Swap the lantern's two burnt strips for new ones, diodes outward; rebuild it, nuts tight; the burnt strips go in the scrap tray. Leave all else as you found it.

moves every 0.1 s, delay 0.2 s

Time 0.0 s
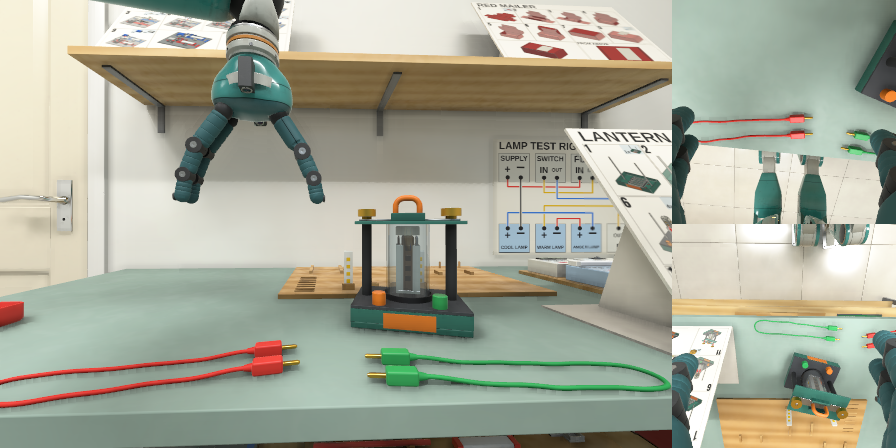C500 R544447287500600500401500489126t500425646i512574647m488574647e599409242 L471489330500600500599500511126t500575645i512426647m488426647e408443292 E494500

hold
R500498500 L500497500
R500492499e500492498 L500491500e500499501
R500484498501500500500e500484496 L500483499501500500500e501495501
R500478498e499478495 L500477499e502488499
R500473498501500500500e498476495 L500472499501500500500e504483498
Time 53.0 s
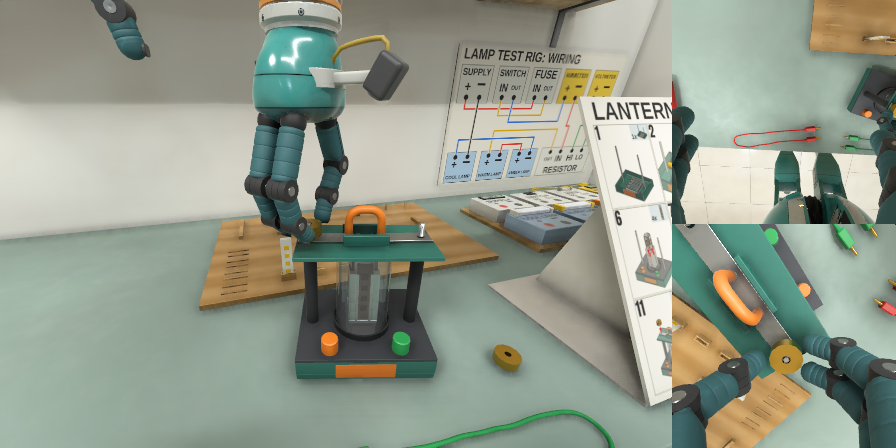C524 R489525312500600500440500420027t500478645i512522647m488520646e561448303 L441489304500600500596500528126t500575645i512426647m488426647e392448249 E484524

R501500500500561500500
R500499500500561500500e497489497
R500501499500560500500
R500500499500560500500e496490497
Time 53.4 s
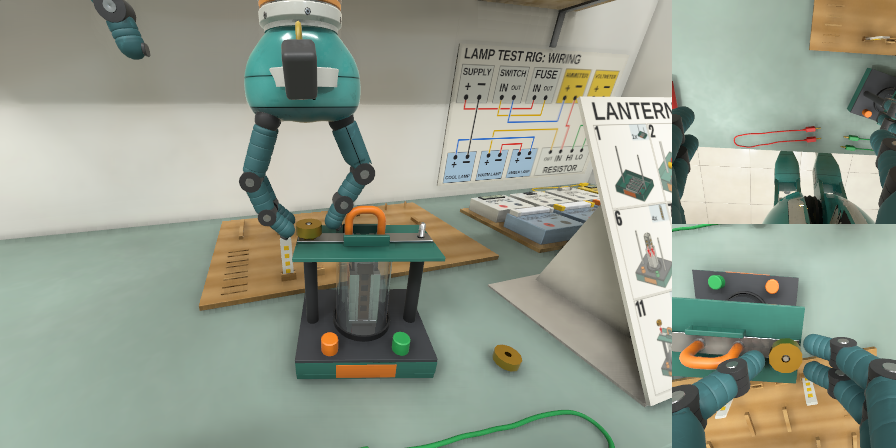C524 R489524311500600501400500497028t500477645i512523647m488522647e560444302 L441488304500600500596500528126t500575645i512426647m488426647e393447249 E484524

R500499499500560500500
R499499500500560500500e495489495
R499501500500561500500
R499500500501560500500e494488495
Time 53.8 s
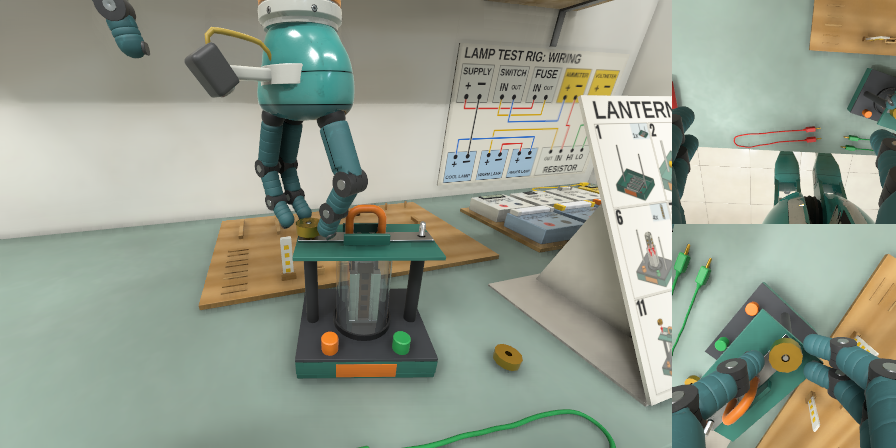C524 R489524311500600500435500576029t500477645i512523647m488523647e559440300 L441488304500600500596500528126t500575645i512426647m488426647e392447249 E484524

R500503499500560500500t500504500i500495500m500495500
R499502500500560501500t500505500i500494500m500494500e493488495
R499502501500556501500t500505500m500494500
R500501500500535500500t500505500i500495500m500495500
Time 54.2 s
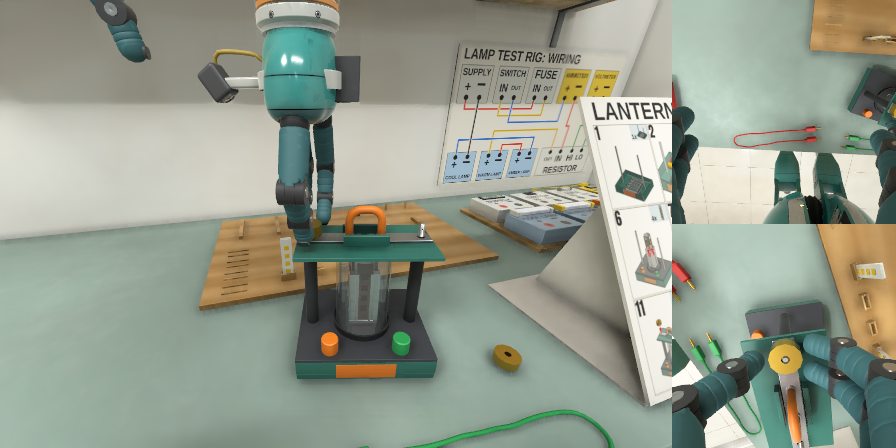C524 R489525311501600500520500598027t500477645i512522647m488522647e556436299 L441489304500600500596500528126t500575645i512426647m488426647e393448249 E484524

R500500500500513500500t500503499i500498499m500498499
Rt500507497i500495498m500494497
Rt500512495i500491496m500490496
R500500500500496500500t500512495
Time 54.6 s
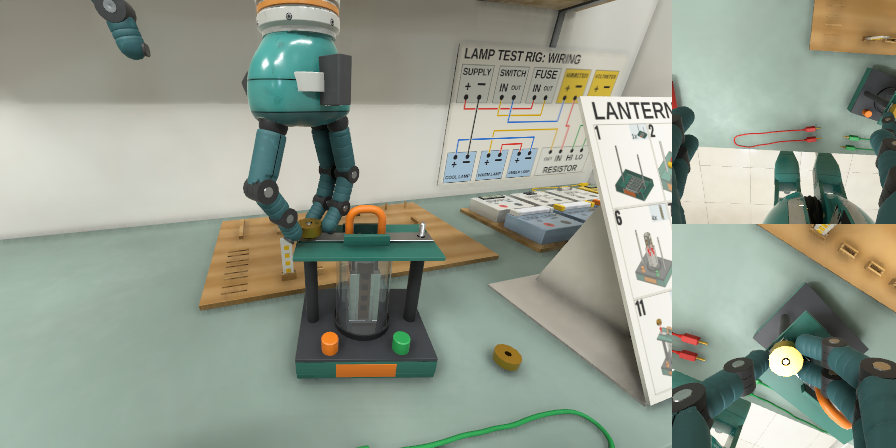C524 R489525311500600500567500574019t500481646i512517647m488517647e554433297 L441488304500600500596500528126t500575645i512426647m488426647e393447249 E484524

R501500500500475500500t500513495i500491497m500490497
R501500500500452500500e506508504
R501499500500442500500
R501499500500440500500
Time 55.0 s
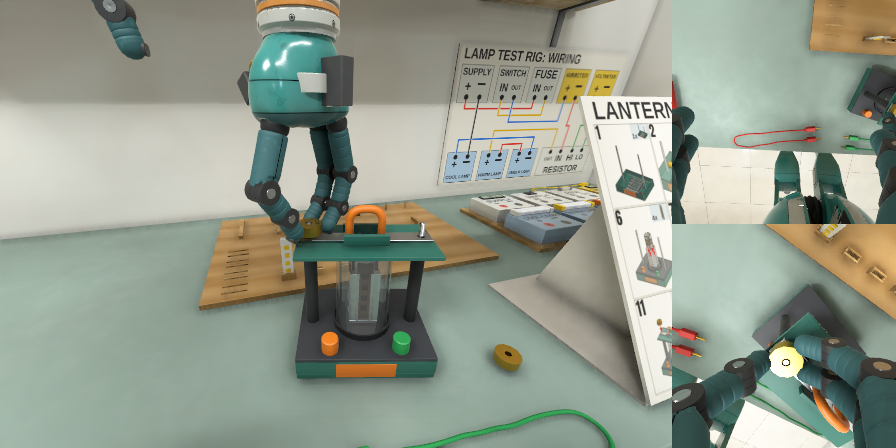C524 R489526311500600500547500588017t500482645i512516646m488516646e556435298 L441488304500600500596500528126t500575645i512426647m488426647e392447249 E484524

R501499500500439500500e507511504
R501499500501440500500
R501499501500440500500e504509503
R500500501500439500500
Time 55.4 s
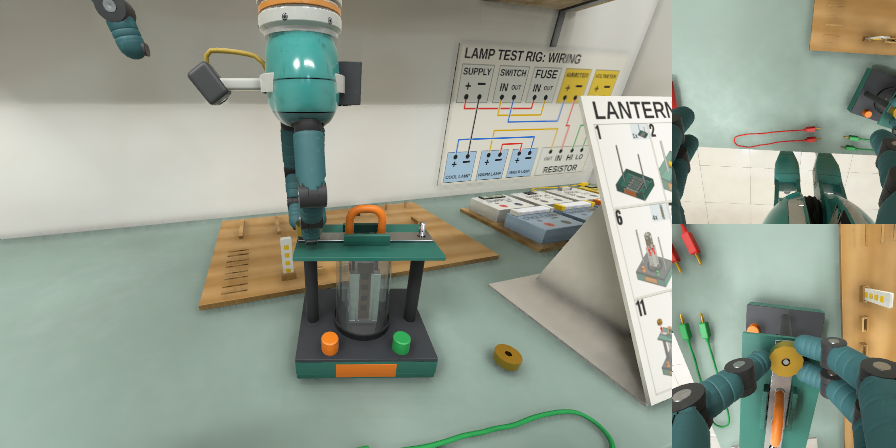C524 R489525311500600500471500596017t500482645i512516646m488516647e558439300 L441488304500600500596500528126t500575645i512426647m488426647e392447249 E484524

R500500501500440500500
R499499501500440500500e502508503
R499499501500439500500
R499500501500439500500
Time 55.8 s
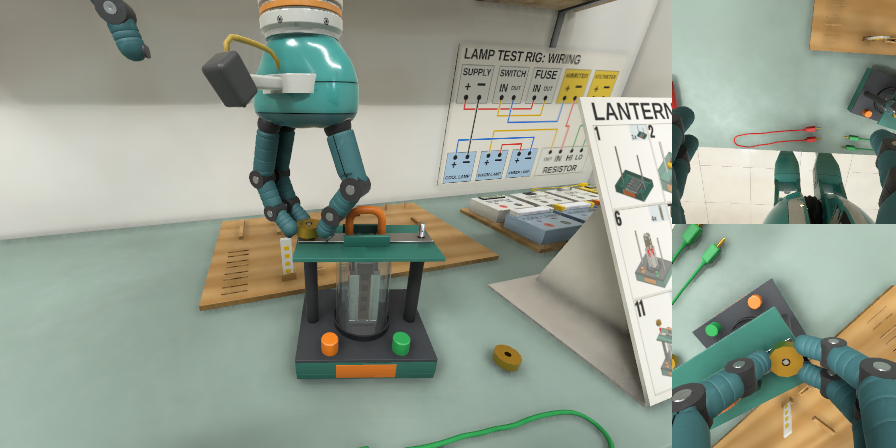C524 R490526311500600500407500538016t500482645i512516646m488516647e560444302 L441489304500600500596500528126t500575645i512426647m488426647e393448249 E484524

R498499500500439500500e501507502
R498499500500440500500
R498499500500440500500
R497499500500440500500e500506501
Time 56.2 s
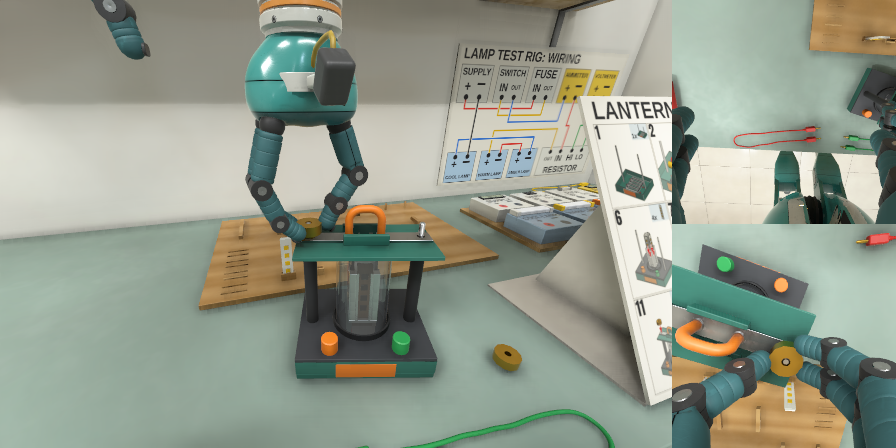C524 R489525311500600500413500450016t500482645i512516646m488516647e561447303 L441488304500600500596500528126t500575645i512426647m488426647e392447249 E484524

R498499499500439500500
R498499498500439500500t500509497i500493498m500493498
R498500498500440500500t500503499i500498499m500497499e500505501
R498499498500447500500t500499500i500501500m500501500
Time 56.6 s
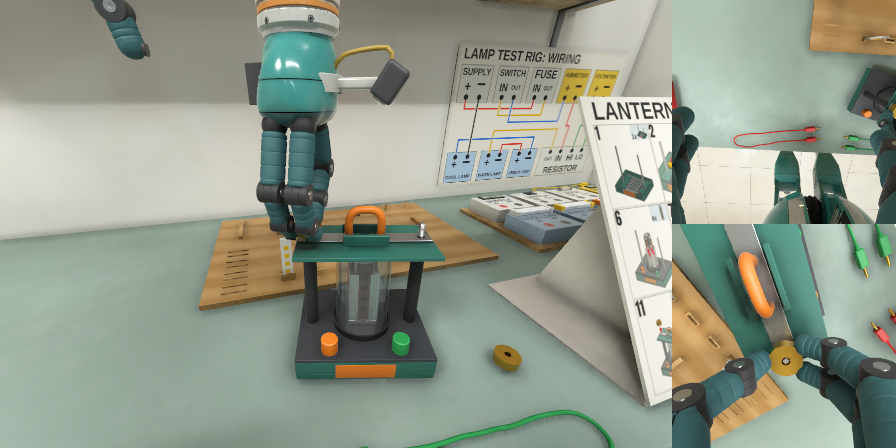C524 R489525312500600500485500401016t500482645i512516646m488516647e561450303 L441488304500600500596500528126t500575645i512426647m488426647e392447249 E484524

R499498499500489500500t500498500i500502500m500502500
R500497501500534500500t500497500i500503500m500504500e500494499
R501497502500556500500t500497500i500503500m500505500
R501499501500560500500
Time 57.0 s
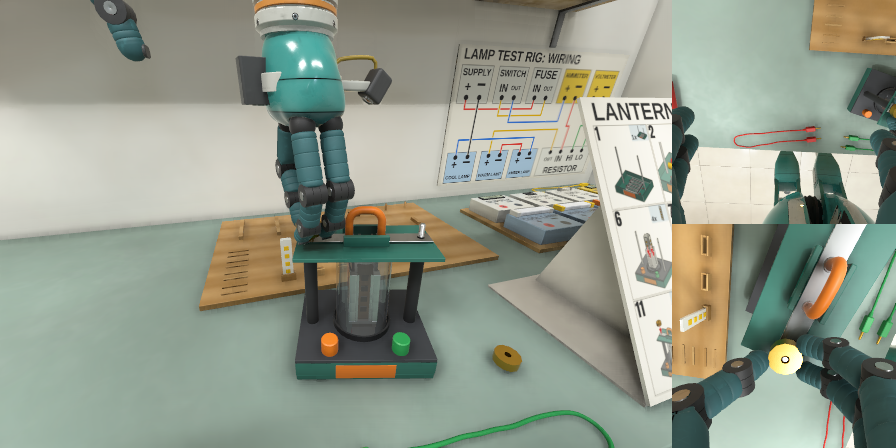C524 R489525311500600500543500410020t500480646i512518647m488517647e562452304 L441489304500600500596500528126t500575645i512426647m488426647e393448249 E484524

R501500500500560500500i500502500m500502500e499491498
R501500500500560500500i500502500m500502500
R500499500500560500500m500501500
R501500499500561500500e498491497
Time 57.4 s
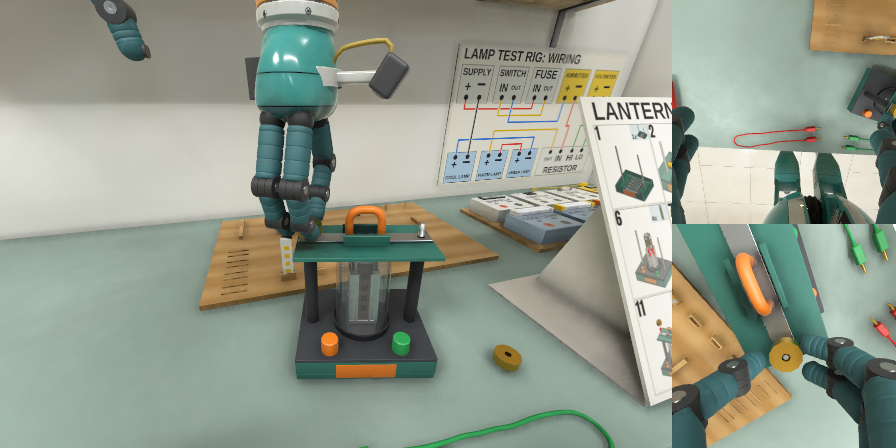C524 R489524312500600500459500409026t500477646i512521647m488521647e561449303 L441489304500600500596500528126t500575645i512426647m488426647e392448249 E484524

R501500499500561500500
R500499499500560500500t500499500e497489497
R500500499500560500500
R499499500500561500500 L500500500
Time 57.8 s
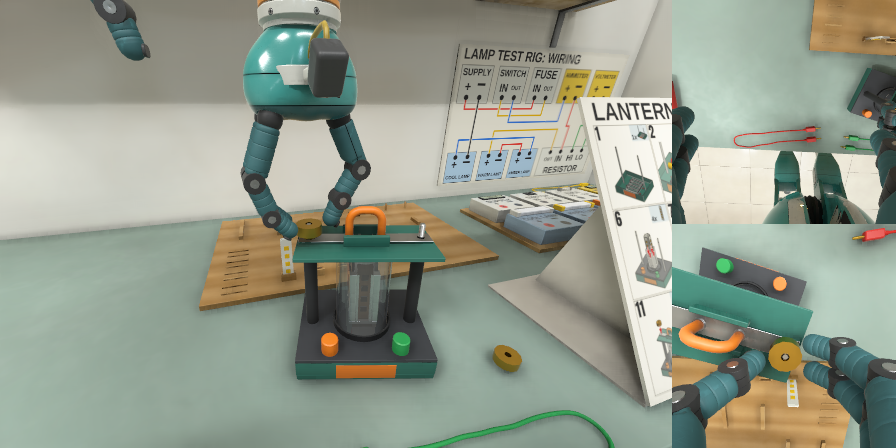C524 R489524312500600500403500475028t500477646i512522647m488522647e561445302 L441489304500600500596500528126t500575645i512426647m488426647e393448249 E484524

R500499500500561500500e496489496
R500500499500560500500
R499500499501560500500
R499501499500561500500e494489496
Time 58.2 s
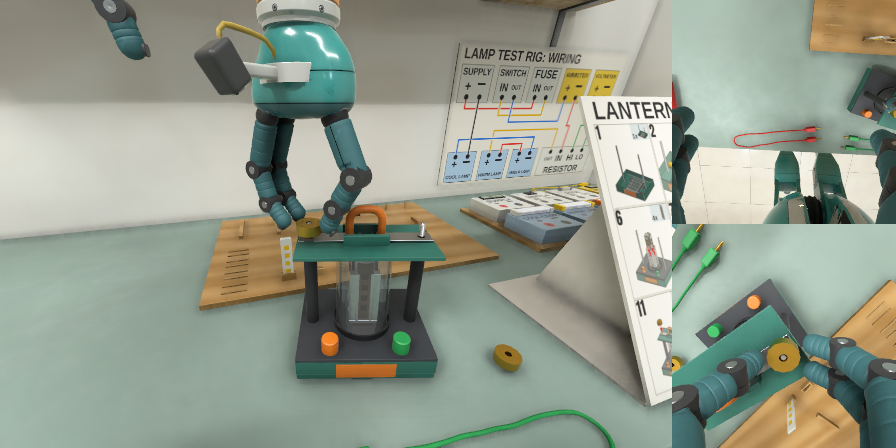C524 R489524311500600500421500561029t500476646i512522647m488522647e559441301 L441489304500600500596500528126t500575645i512426647m488426647e392447249 E484524

R499501500500560500500
R500501501500560500500t500504500i500495500m500495500e493488495
R500502500500561500500t500505500
R499502500501556500500t500505500i500494500m500495500
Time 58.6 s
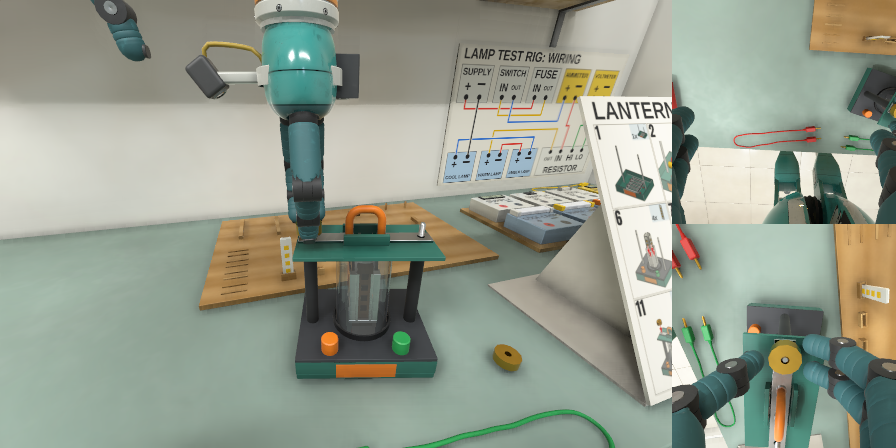C524 R489524311500600500508500600029t500476646i512522647m488522647e556435298 L441489304500600500596500528126t500575645i512426647m488426647e392448249 E484524

R499502500501535500500t500505500i500495500m500495500
Rt500503499i500497499m500497499
R500500500500502500500t500507497i500495498m500494498
Rt500508496i500495497m500493497
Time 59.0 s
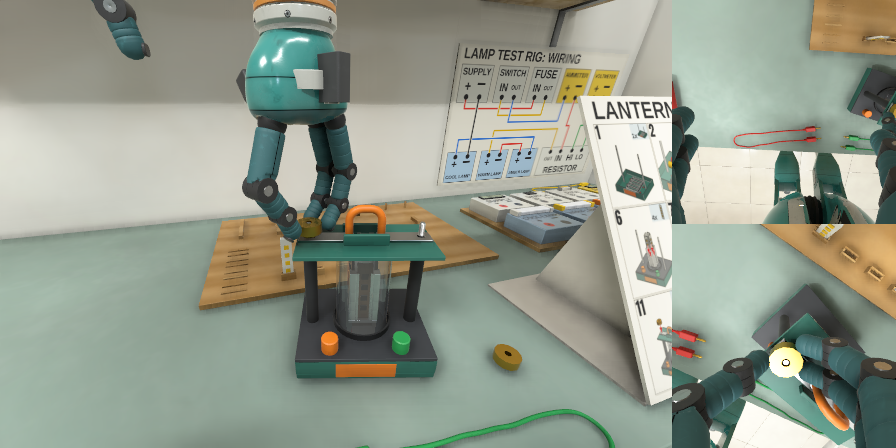C524 R489525311500600500566499575019t500481646i512516647m488518647e554433297 L441488304500600500596500528126t500575645i512426647m488426647e392447249 E484524

R500500500500496500500t500509497i500494498m500491497
R501500500500475500500e503503501
R501499499500453500500
R501499499500442500500m500493498e508510505
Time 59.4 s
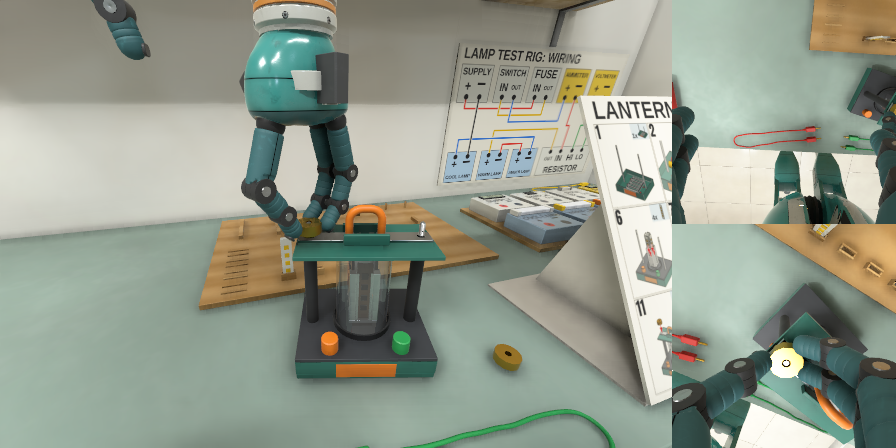C524 R489525311500600500566499575016t500483645i512515646m488517647e554433297 L441489304500600500596500528126t500575645i512426647m488426647e392447249 E484524

R502500499499439500500t500509497i500494498m500492498
R502500499499439500500t500510496i500493497m500491497e508510504
R502500499500439500500t500511495i500492497m500490496
R502500499500440500500t500512495i500491497m500489496
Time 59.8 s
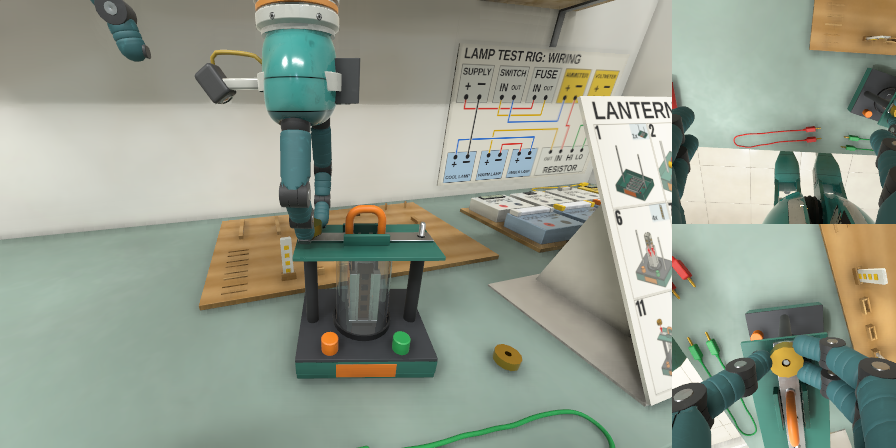C524 R489525311500600500494500600015t500483645i512515646m488517647e557437299 L441489304500600500596500528126t500575645i512426647m488426647e392448249 E484524

R502500499500440500500e505510504
R502499500500439500500t500511496
R501499500500439499500
R501499500500440499500e503508502
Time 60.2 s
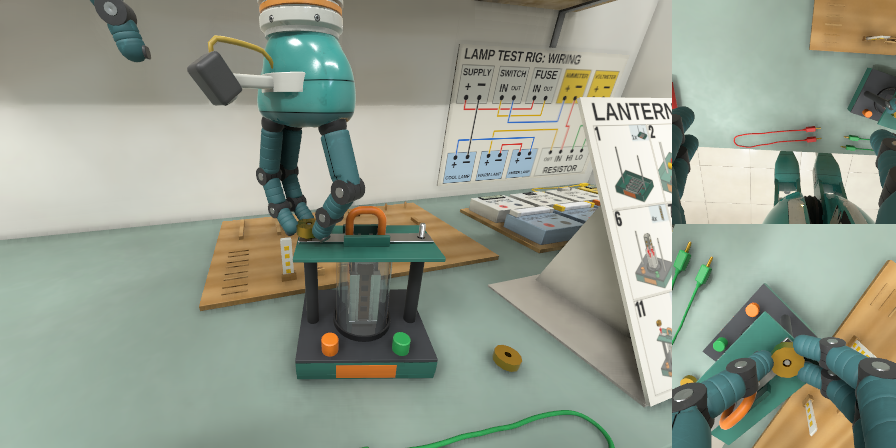C524 R490525311500600500418500557015t500484645i512515646m488517647e560442301 L441489304500600500596500528126t500575645i512426647m488426647e393448249 E484524

R501500500500440500500
R501500500500440500500e503507502
R500500500500439500500
R500500500500440499500e501506502
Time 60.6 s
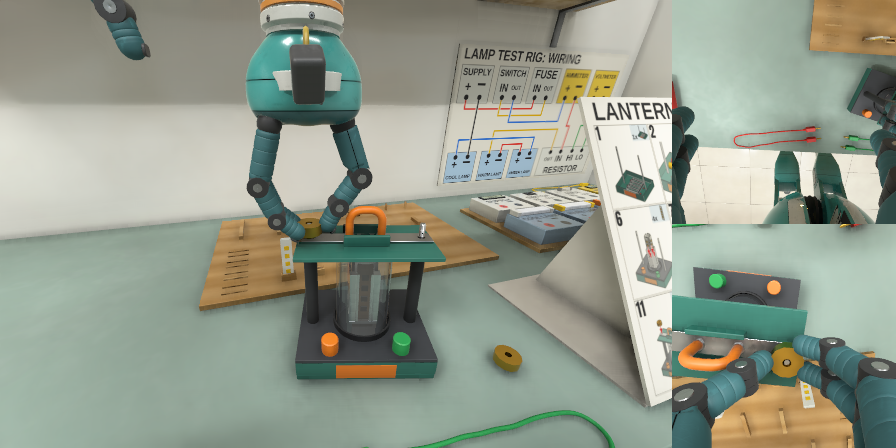C524 R490525311500600500404500471015t500484645i512515646m488517647e561446302 L441489304500600500596500528126t500575645i512426647m488426647e393447249 E484524

R500499500500440499500
R500500499500440500500
R500500499500439500500t500509497i500494498m500492497e501506501
R500500499500439500500t500503499i500498499m500498499
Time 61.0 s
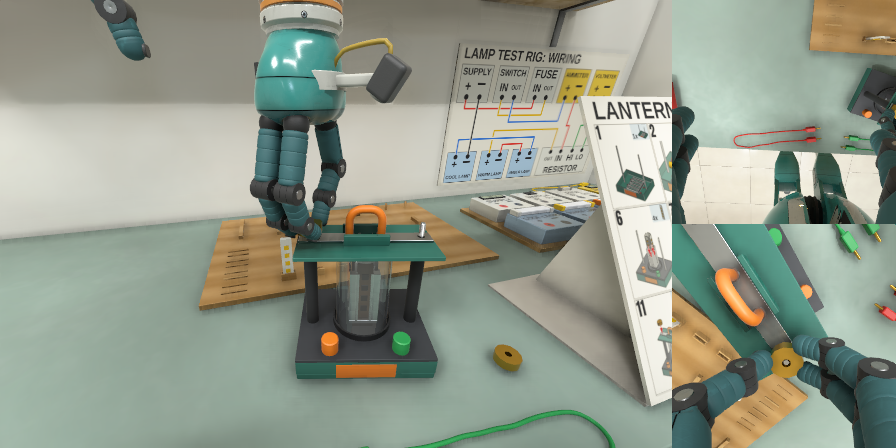C524 R490525311500600500463500407015t500483645i512514646m488516647e562449303 L441489304500600500596500528126t500575645i512426647m488426647e393448249 E484524

R499499499500448500500t500499500i500501500m500501500
R499498500500489500500t500499499i500503500m500503500e498499500
R499496501500535500500t500498499i500504500m500504500
R499496501500556500500t500497500i500505500m500505500
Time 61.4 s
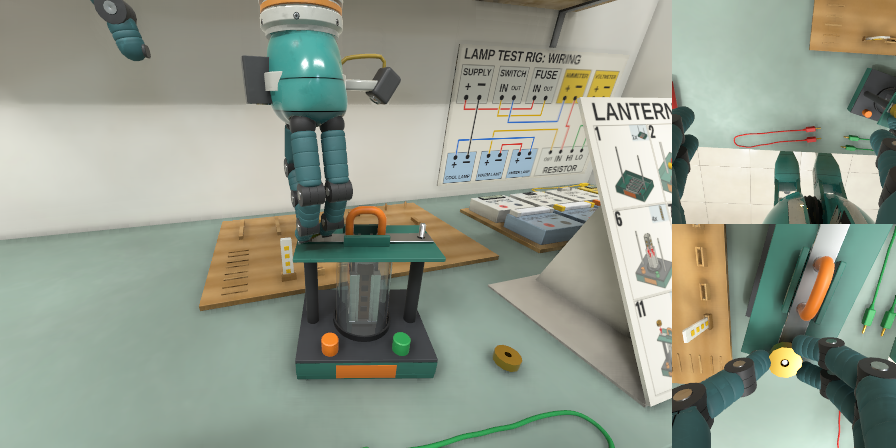C524 R489525311500600500548500412018t500481646i512515646m488517647e562452304 L441489304500600500596500528126t500575645i512426647m488426647e393448249 E484524

R500499501500560500500t500495500i500506500e498491498
R500500500500560500500t500497500i500505500
R500500499500561500500i500503500
R501500499500560500500e498492498
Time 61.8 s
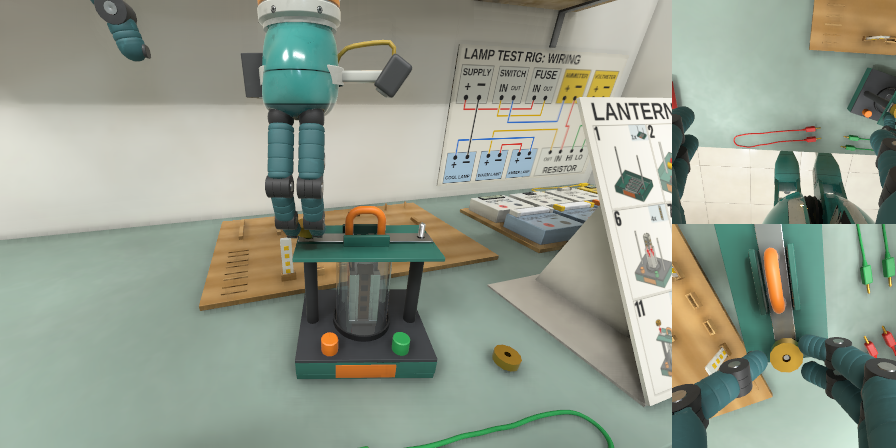C524 R489524312500600500481500402025t500478645i512520646m488521647e562449303 L441489304500600500596500528126t500575645i512426647m488426647e393448249 E484524

R501500500500560500500
R500499500500560500500e498490497
R500500499500561500500
R500500499500561501500e497489497
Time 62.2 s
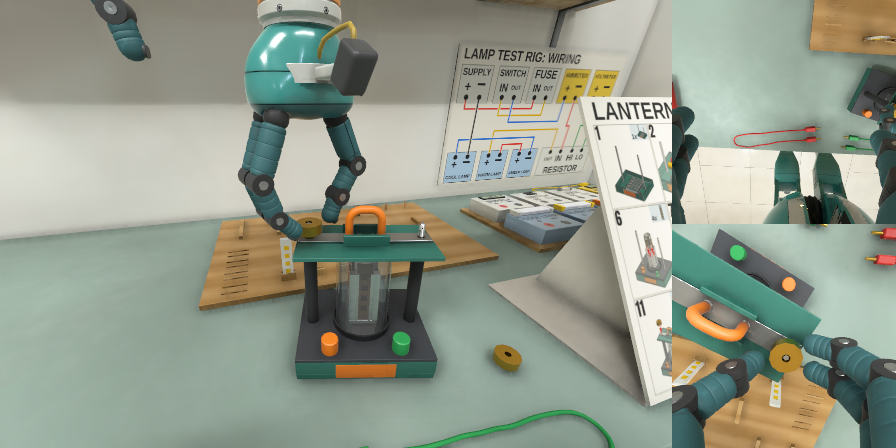C524 R489524312500600500412500453029t500477645i512523646m488522647e561446302 L441489304500600500596500528126t500575645i512426647m488426647e392448249 E484524

R500501499500561501500
R500500500500560500500
R500499499500560500500e495489496
R499499499500560500500
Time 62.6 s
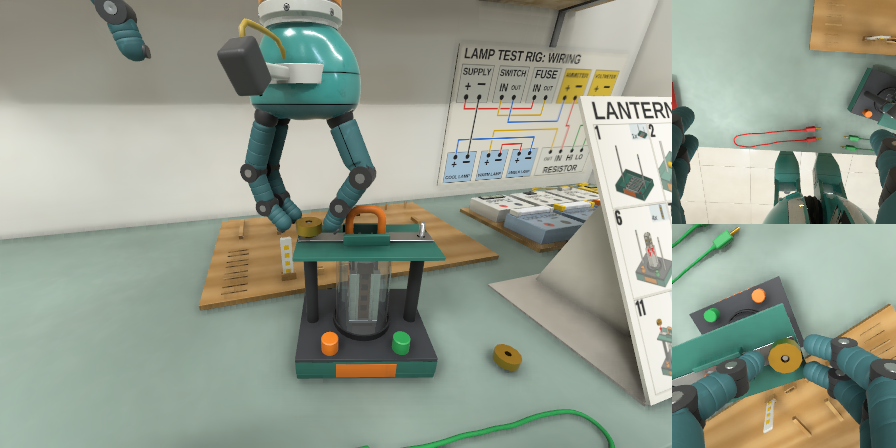C524 R489524311500600500409500541029t500477645i512523646m488522647e560442301 L441489304500600500596500528126t500575645i512426647m488426647e392448249 E484524

R499500499500560500500e494488495
R499502500500560500500
R500501501500560500500t500503500i500496500m500495500e493488494
R500502501500560500500t500504500
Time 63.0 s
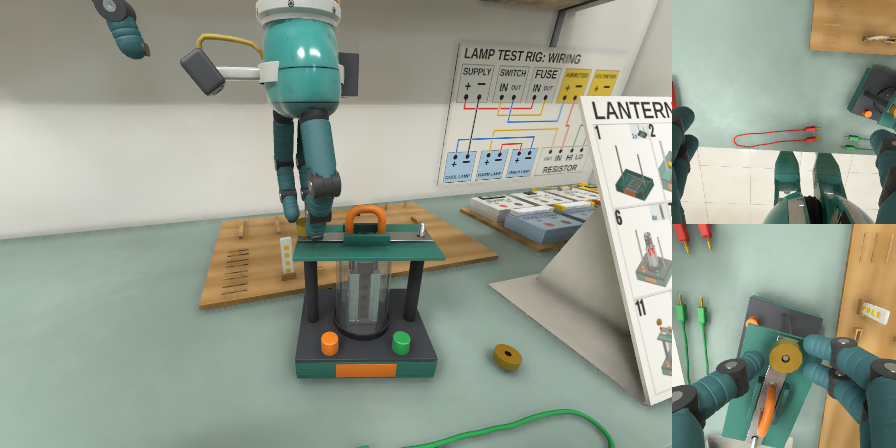C524 R489524311500600500475500597029t500477645i512523646m488522647e557437299 L441488304500600500596500528126t500575645i512426647m488426647e392447249 E484524

R499502501500556500500i500496500m500495500
R499503499500535500500t500504501i500496501m500495500
R499500500501513500500t500499500i500496500
Rt500501499i500499499m500497499
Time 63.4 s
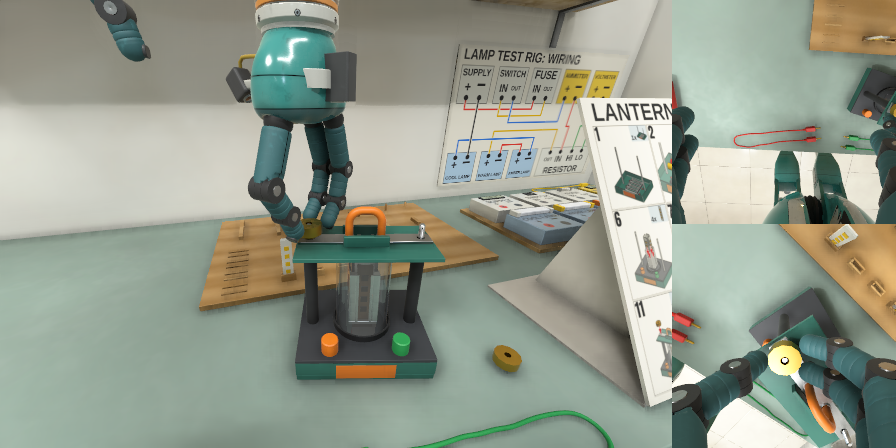C524 R489525311500600500559500581022t500480645i512519646m488518647e554433297 L441489304500600500596500528126t500575645i512426647m488426647e393448249 E484524

Rt500505497i500497498m500494497
R500500500500496500500t500510496i500494497m500492496
R500500499500475500500t500511497m500491497e503503502
R500499499499452500500t500508498i500495499m500493498
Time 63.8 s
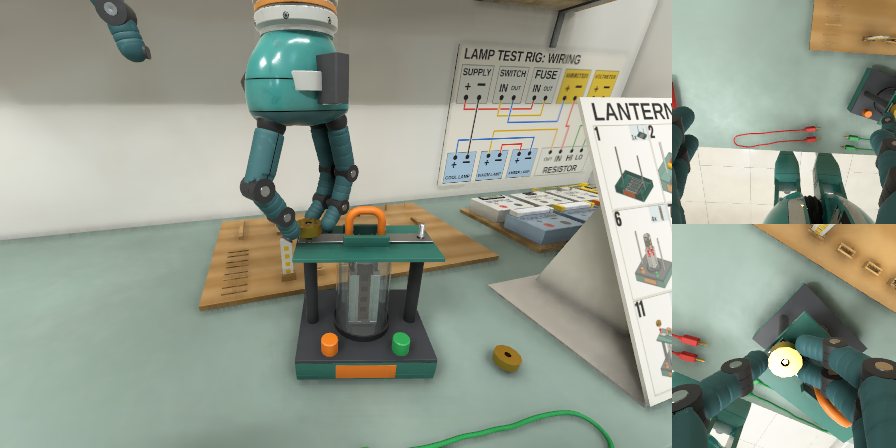C524 R489525311500600500568499574019t500480645i512517646m488517647e554433297 L441489304500600500596500528126t500575645i512426647m488426647e393448249 E484524

R501499499499442500500t500506498i500496499e507510505
R501499499500440500500t500507497i500495498m500492497
R500500499500440500500t500508497i500494498m500491497
R500500499500440500500t500510497i500493498m500490497e506511504
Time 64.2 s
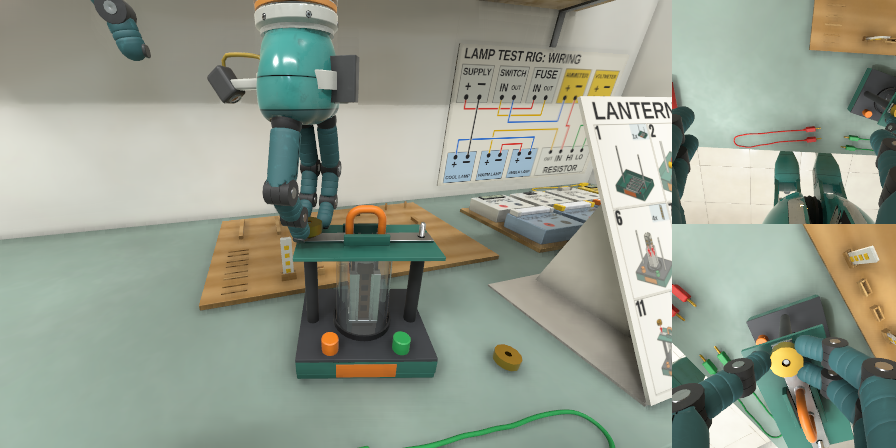C524 R489525311500600500516500599017t500482645i512516646m488517647e556435298 L441489304500600500596500528126t500575645i512426647m488426647e392448249 E484524

R501499499500440500500t500510496m500490496
R500500499500439500500e505509503
R500500499499440500500i500493497
R500499499500439500500e504508503
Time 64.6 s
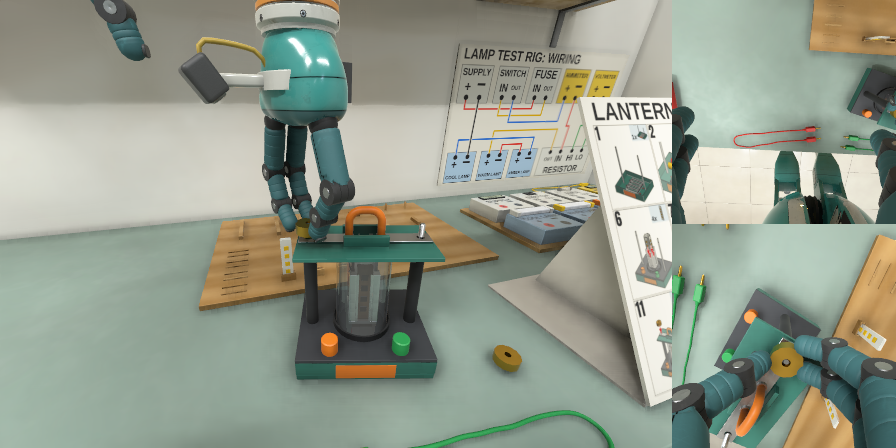C524 R489525311500600501433500574017t500482645i512516646m488517647e558440300 L441489304500600500596500528126t500575645i512426647m488426647e393448249 E484524

R500500500500439500500
R500499500500440500500
R500499500500439500500e502507502
R499499500500439500500
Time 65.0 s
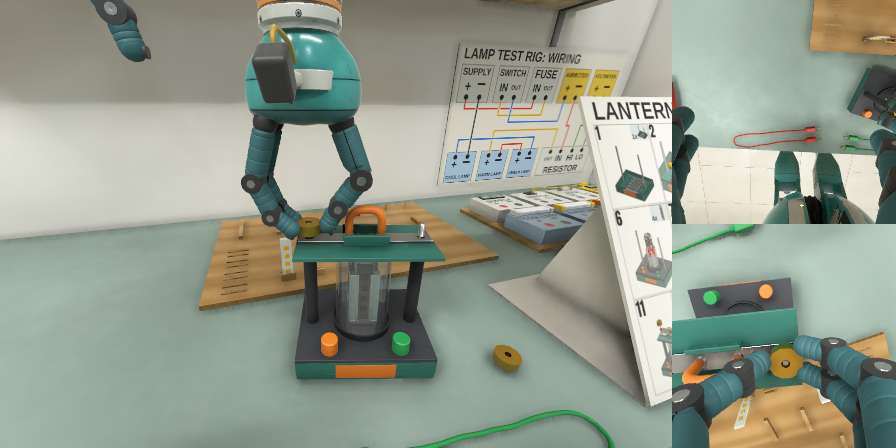C524 R489525311500600500400500493016t500482645i512515645m488516646e560444302 L441489304500600500596500528126t500575645i512426647m488426647e392448249 E484524

R499499500500440500500
R499499500500440500500e501507502
R499499499500439500500
R499499499500440500500t500508497i500496499m500493498e500505501
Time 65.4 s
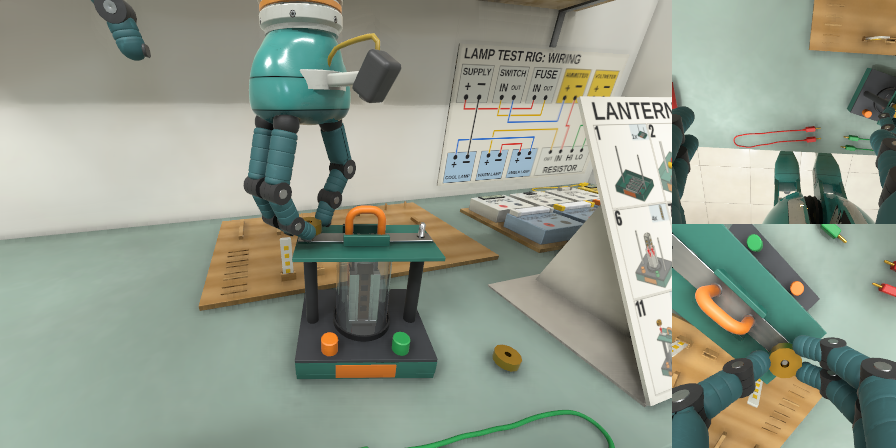C524 R490525311500600500443500418017t500481645i512515645m488516646e562448303 L441489304500600500596500528126t500575645i512426647m488426647e392448249 E484524

R499499499500440500500t500503499i500499499m500498499
R499499499500447500500t500499500i500501500m500501500
R499498500500489500500t500498500i500502500m500502500
R499496500500534500500t500498500i500503500m500504500e498492499
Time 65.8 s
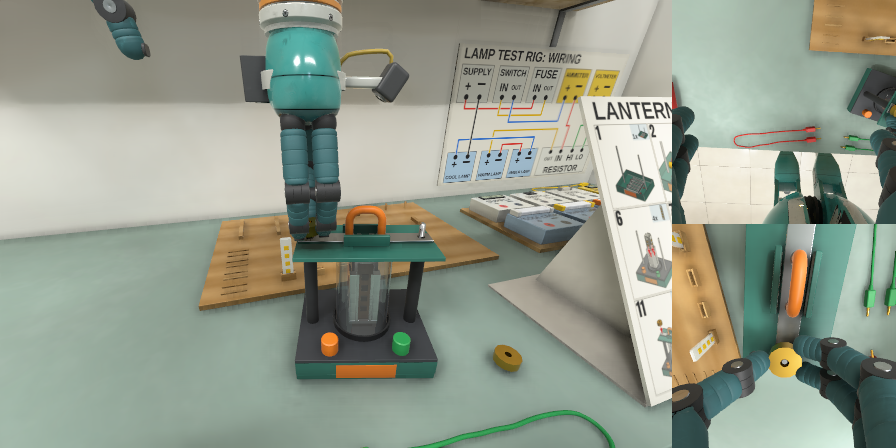C524 R489525311500600500528500404017t500481645i512515645m488516646e562451303 L441489304500600500596500528126t500575645i512426647m488426647e393447249 E484524

R500497500500556500500m500503500e497488498
R501499501500560500500i500503500m500504500
R501500500500561500500t500499500i500503501
R501500500500561500500i500503501e498492497
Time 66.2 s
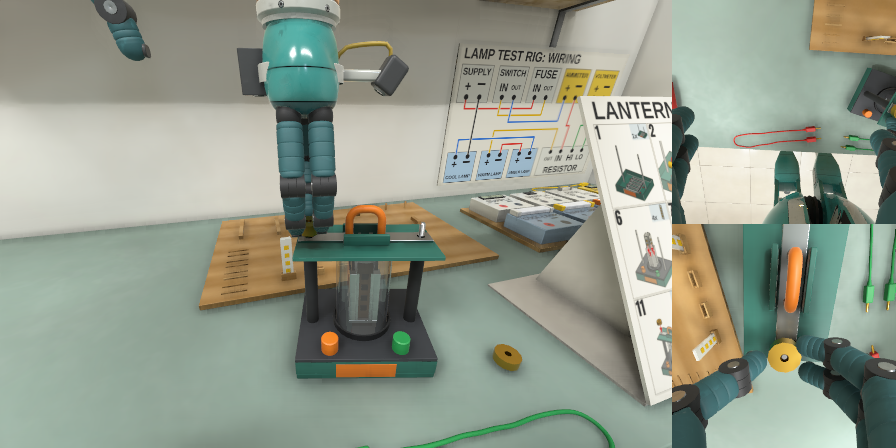C524 R489524311500600500503500400023t500478645i512518645m488519646e562449303 L441489304500600500596500528126t500575645i512426647m488426647e392448249 E484524

R500500500500561500500i500503501m500502500
R500500500500560500500t500499500e497490497
R500502499500560500500
R500500499500560500500
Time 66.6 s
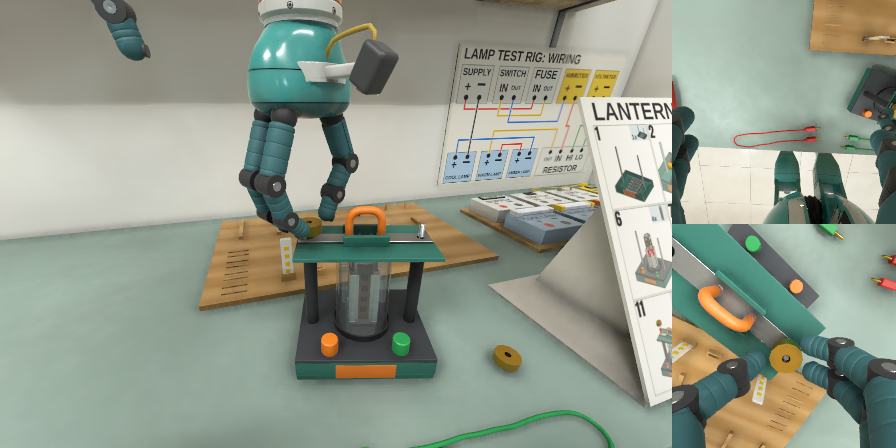C524 R489524311500600500423500436027t500477645i512521646m488522646e561447302 L441489304500600501596500528126t500575645i512426647m488426647e393447249 E484524

R500499499500560500500e497489497
R500500499500560500500
R500500499500560500500e496489496
R500500499500561500500
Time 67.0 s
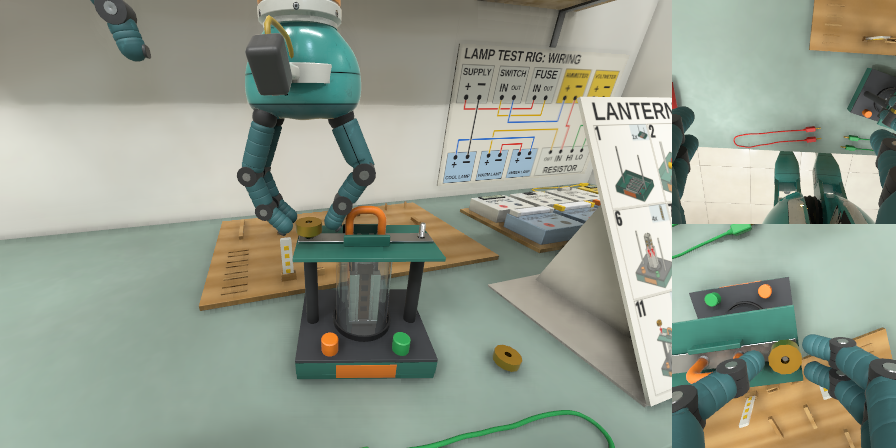C524 R489524311500600500402500519028t500477645i512522646m488523646e560443301 L441489304500600500596500528126t500575645i512426647m488426647e392448249 E484524

R499499500500561500500
R500501500500560500500e495489496
R499500500501560500500
R499501499500561500500t500503500i500496500m500496500e493487494
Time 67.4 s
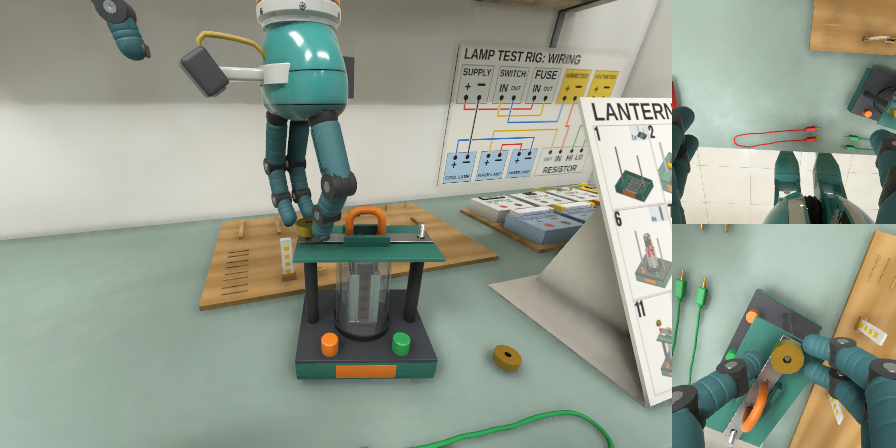C524 R489524311500600500454501589028t500477645i512522646m488523646e558439300 L441489304500600500596500528126t500575645i512426647m488426647e393448249 E484524

R500502500500561501500t500504500
R500502501501556500500i500496500m500496500
R500503500500535500500t500504500i500496500m500496500
R499500500500513500500t500504500i500496500m500496500
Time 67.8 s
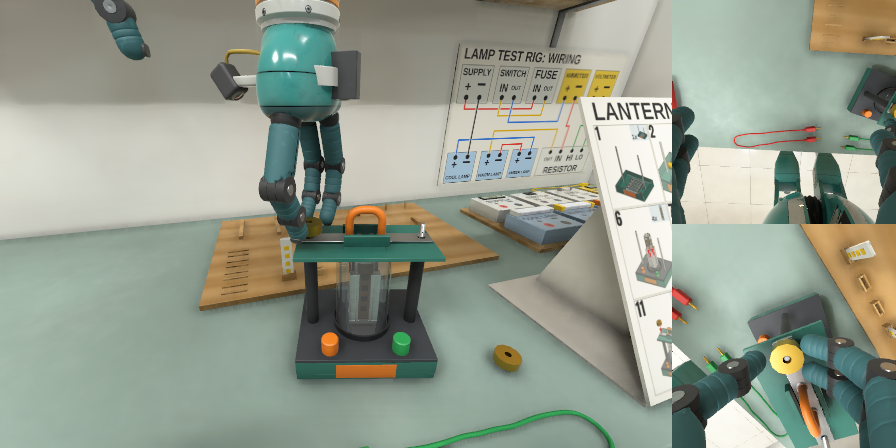C524 R489524311500600500541500591024t500479645i512519646m488520646e555433297 L441489304500600500596500528126t500575645i512426647m488426647e393447249 E484524

R500500500t500501500i500500501m500499500
Rt500502499i500498499m500499499
R500500500500496500500t500505498i500495498m500496499
R501500500500475500500t500507497i500493497m500495498e503502502
